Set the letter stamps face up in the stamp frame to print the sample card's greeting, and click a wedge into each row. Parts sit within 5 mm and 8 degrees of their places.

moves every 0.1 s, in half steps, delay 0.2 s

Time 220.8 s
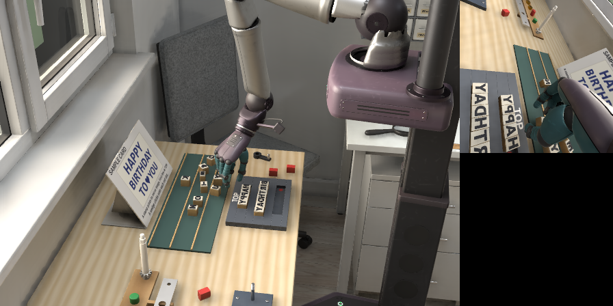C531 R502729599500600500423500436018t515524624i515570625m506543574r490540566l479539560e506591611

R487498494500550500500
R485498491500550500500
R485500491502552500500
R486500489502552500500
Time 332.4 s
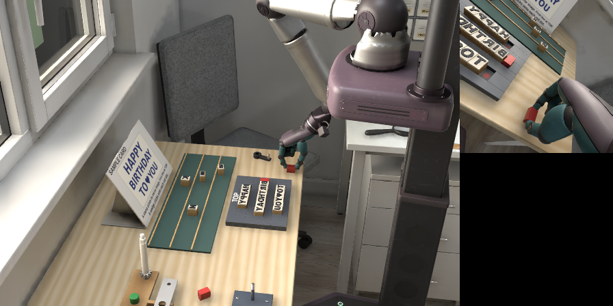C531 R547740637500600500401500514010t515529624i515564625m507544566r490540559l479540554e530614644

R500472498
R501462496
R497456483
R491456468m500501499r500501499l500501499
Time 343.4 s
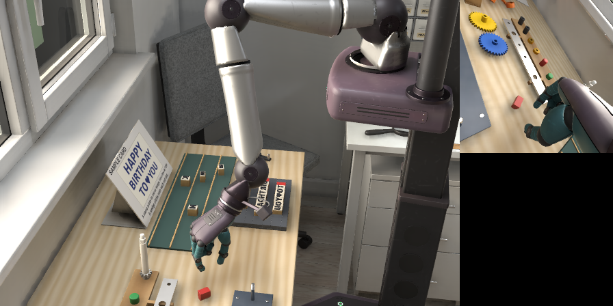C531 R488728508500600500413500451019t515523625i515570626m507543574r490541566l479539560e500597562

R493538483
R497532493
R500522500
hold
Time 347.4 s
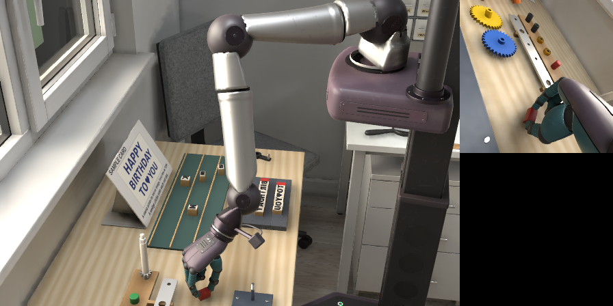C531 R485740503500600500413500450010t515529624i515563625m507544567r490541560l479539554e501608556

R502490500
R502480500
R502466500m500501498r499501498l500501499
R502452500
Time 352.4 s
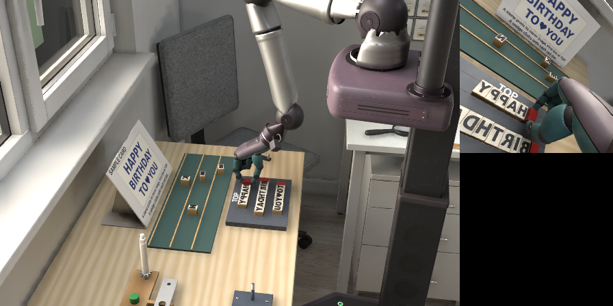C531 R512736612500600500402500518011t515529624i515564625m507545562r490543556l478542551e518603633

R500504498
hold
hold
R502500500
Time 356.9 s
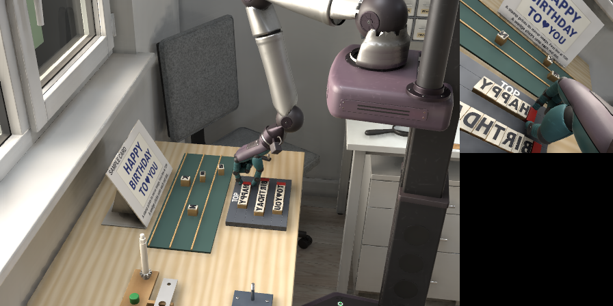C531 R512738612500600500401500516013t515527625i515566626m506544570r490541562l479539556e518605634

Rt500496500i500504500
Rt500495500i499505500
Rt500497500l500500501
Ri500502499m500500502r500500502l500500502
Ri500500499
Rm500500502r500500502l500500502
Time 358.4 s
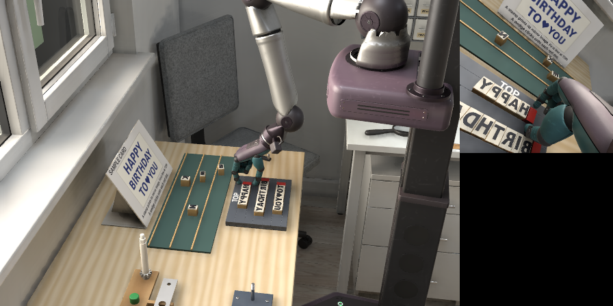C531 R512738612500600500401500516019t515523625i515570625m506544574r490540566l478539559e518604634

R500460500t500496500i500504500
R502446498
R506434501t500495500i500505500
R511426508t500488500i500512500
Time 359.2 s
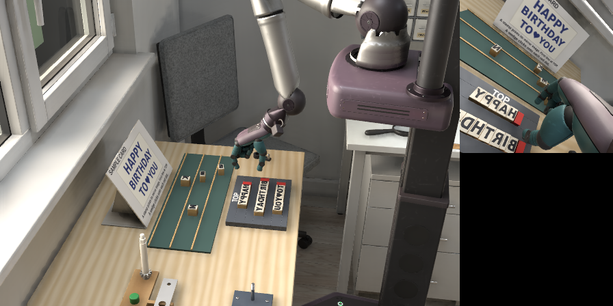C531 R514722613500600500401500516035t515513625i515581626m506544574r490540566l478539559e521586634

R531430532t500494500i500507500
R528440527t500484499i500516499
R523450522t500486498i500513498
R517460517
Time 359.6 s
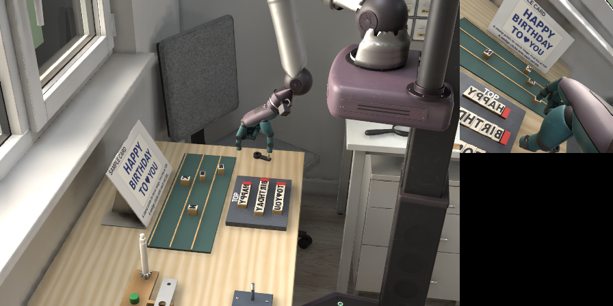C531 R518710619500600500401500516053t515501625i515593626m506544574r490540566l478539559e528574637

R514468513
hold
hold
hold
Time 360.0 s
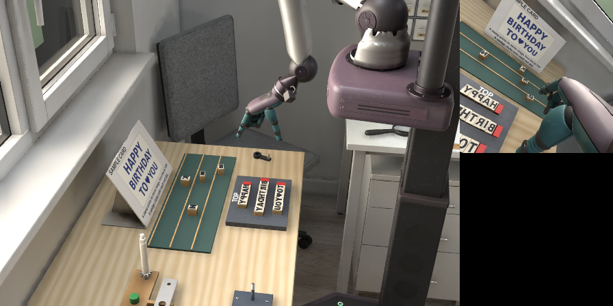C531 R521704622500600500401500516071t515488623i515605624m506544574r490540566l478539559e532567637

R502498500
hold
hold
hold
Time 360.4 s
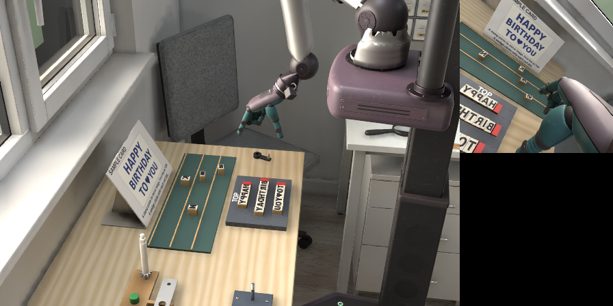C531 R521703622500600500401500516072t515488623i515605624m506544574r490540566l478539559e533567637

hold
hold
hold
hold
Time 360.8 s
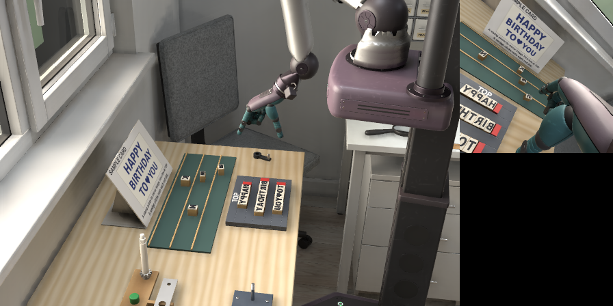C531 R521703622500600500401500516072t515488623i515605624m506544574r490540566l478539559e533567637

hold
hold
hold
hold
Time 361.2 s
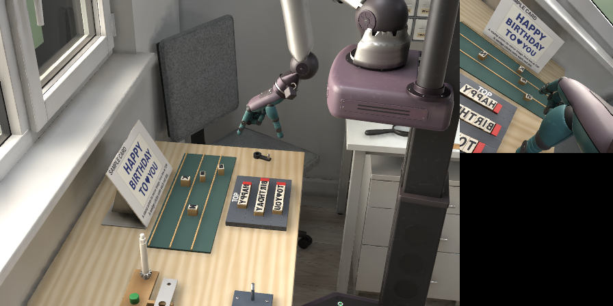C531 R521703622500600500401500516072t515488623i515605624m506544574r490540566l478539559e533567637

done
